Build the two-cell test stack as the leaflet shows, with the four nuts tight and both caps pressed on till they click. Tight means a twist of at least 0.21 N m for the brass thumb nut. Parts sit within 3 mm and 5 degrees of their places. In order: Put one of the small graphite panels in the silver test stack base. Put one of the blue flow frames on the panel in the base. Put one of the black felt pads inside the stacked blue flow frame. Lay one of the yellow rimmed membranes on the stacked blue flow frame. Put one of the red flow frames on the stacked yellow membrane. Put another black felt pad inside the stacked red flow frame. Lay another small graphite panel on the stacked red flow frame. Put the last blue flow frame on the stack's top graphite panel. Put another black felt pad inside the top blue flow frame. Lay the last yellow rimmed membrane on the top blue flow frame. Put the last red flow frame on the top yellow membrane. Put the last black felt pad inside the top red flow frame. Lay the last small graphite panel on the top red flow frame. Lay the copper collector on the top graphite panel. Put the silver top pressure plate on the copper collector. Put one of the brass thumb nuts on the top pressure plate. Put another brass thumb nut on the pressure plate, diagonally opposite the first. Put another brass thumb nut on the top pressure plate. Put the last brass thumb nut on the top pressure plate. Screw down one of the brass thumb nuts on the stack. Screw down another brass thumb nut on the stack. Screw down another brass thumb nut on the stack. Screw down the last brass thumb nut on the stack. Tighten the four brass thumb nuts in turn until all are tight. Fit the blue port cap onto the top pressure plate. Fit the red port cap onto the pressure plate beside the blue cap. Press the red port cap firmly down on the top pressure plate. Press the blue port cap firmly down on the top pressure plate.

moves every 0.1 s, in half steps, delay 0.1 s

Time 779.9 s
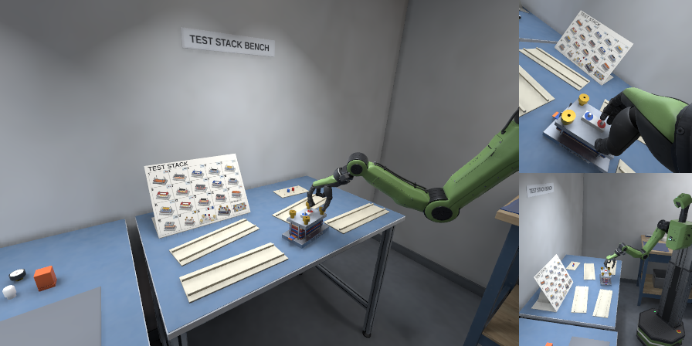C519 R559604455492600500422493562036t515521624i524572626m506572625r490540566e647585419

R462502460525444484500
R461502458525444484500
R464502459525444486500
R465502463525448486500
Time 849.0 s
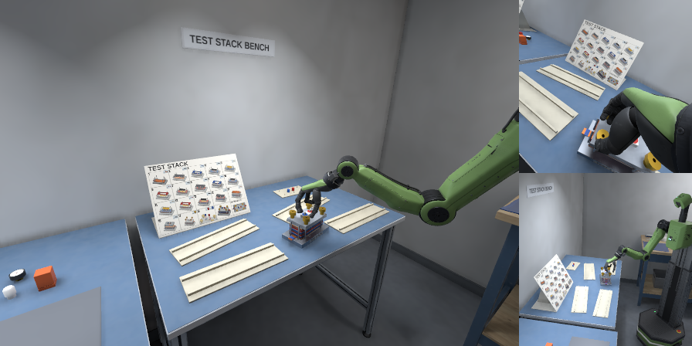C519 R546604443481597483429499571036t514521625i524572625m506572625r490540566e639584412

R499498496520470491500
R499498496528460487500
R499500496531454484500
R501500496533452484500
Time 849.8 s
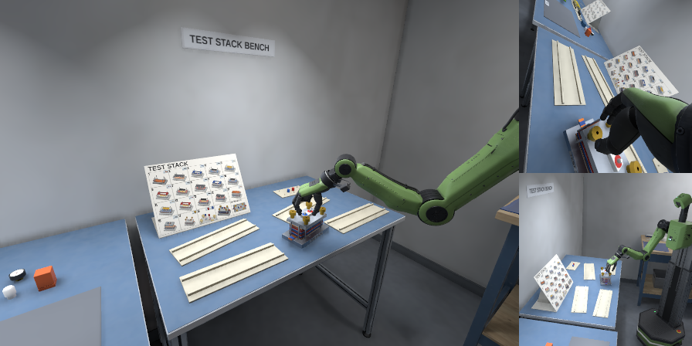C519 R547604443500598522401498513036t514521625i524572625m506572625r490540566e636583410

R500534498513480493500
R500532498505490497500
R501524498
R502512500500500500500
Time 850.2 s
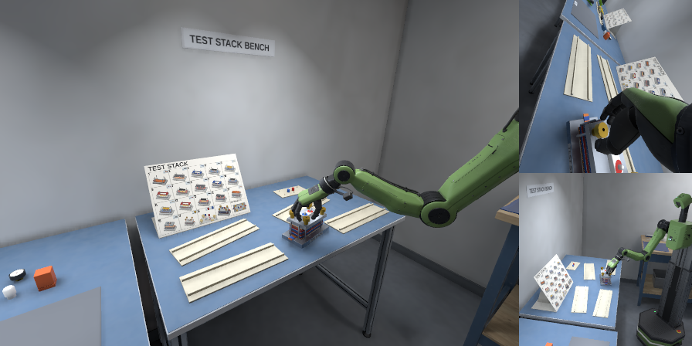C519 R547611443501596528400500503036t514521625i524572625m506572625r490540566e637584408

R500504500
hold
hold
Rt501505500i500495500m500496500
R500498500t501512500i500488500m500488500
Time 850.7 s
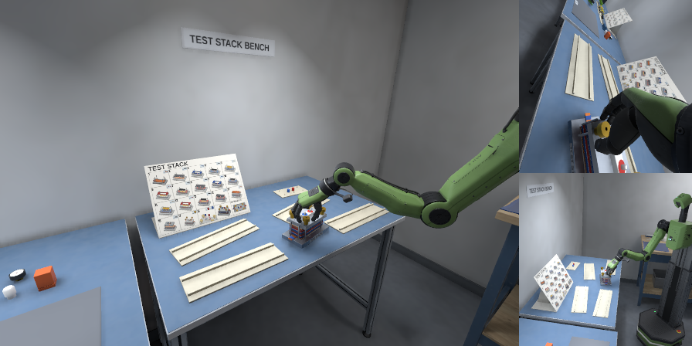C519 R547611443501596528400500503034t515522625i524571626m506572625r490540566e637584408

Rt500512500i500487500m500488500
R500498500500502502500i500494500
R500500500t501514495i498495497m500496497r500501498
R500502500498502500500t503530487i497488494m499489493r500500497
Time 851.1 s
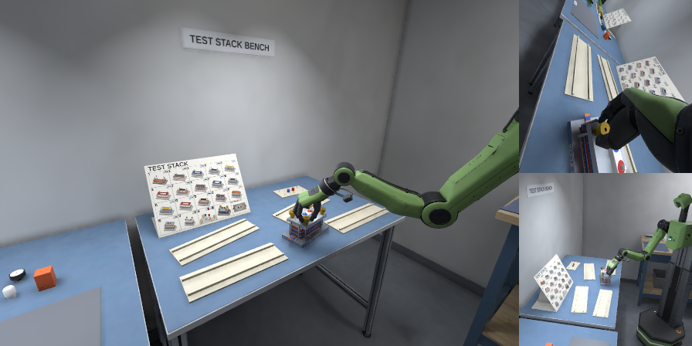C519 R547611443501596528400499504021t515528626i524563626m506564626r490540566e637584408

R500500502494506499500t505539480i497482492m499484490
R499498502490514500500t505537482i497482493r500500497
R497496505484522502500t505537482i496480493m499481492r500500497
R497496505479530505500r500500497
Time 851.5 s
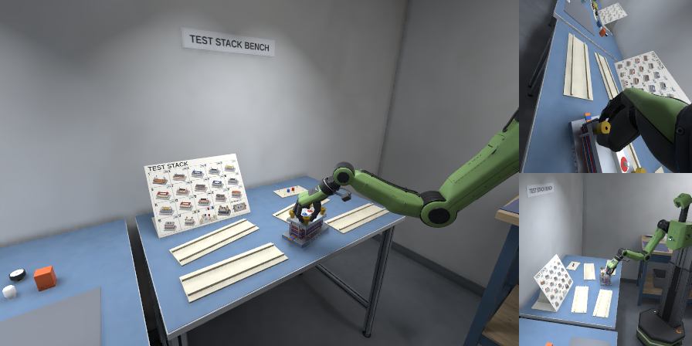C519 R548611443503598520401500514018t514531624i524563625m505564624r490540562e636583409

R497496507477536507500t506537482r500500497
R498496511477538507500
R501496512477538507500t511538481r500501497
R501496512478538509500
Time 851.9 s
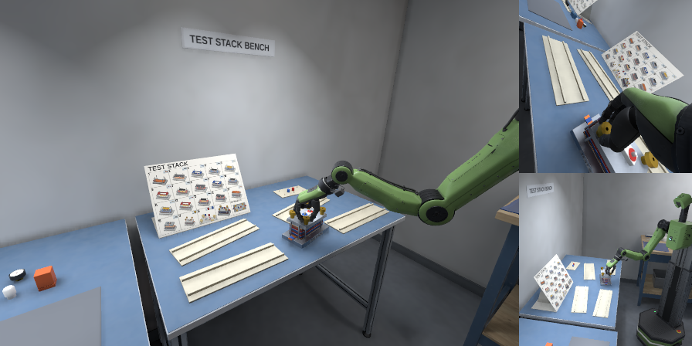C519 R547611443501600502408500539016t508531623i523561625m504563624r490540559e636582411

R503496512478538511500
R505496513478538513500t516538482m501482492r500501498
R505498513479538515500
R507498511481536517500t519538482i497482492r500501499
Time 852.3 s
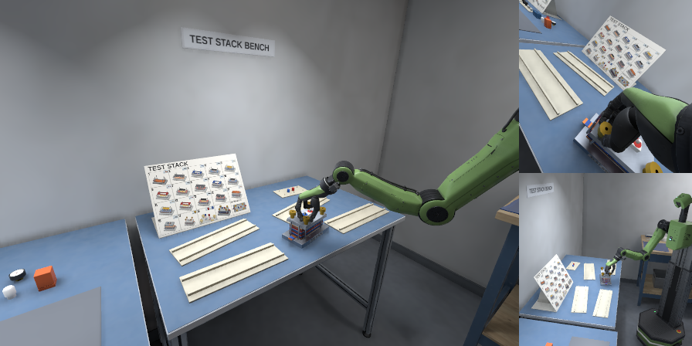C519 R547611443490599488422500562015t506532623i523561625m505563624r490542556e639584412

R506498509485530516500
R506500507488522511500t520538481i497481492r500501500
R503500505493512506500
R503500505t522538481
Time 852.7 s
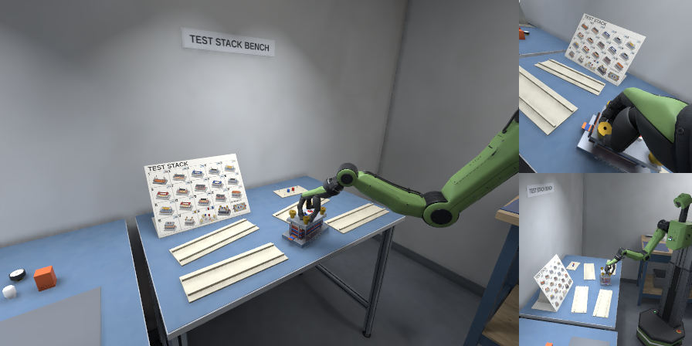C519 R547611444480596482432500573015t505532623i523561625m505563625r490543556e641585412

hold
Rt523538481i497481491m500482491
Rt517529489i498485494m500486494
Rt507510498i499495498m500495498
Rt499499500i499501500m499500500
Rt500498500i499502500m499502500
